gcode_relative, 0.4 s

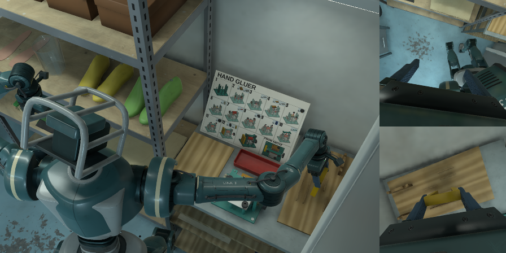R 312 -763 139, -15 -31 -94, -90 43 0, 74. L 229 221 432, 0 0 -100, -34 -94 0, 110. Base. Camera -504 -398 1421, 61 10 -79, 14 -99 -2

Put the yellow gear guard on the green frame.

T1 G91 G1 X2.0 Y19.4 Z16.1 A0.0 B0.0 C0.0 S63.8
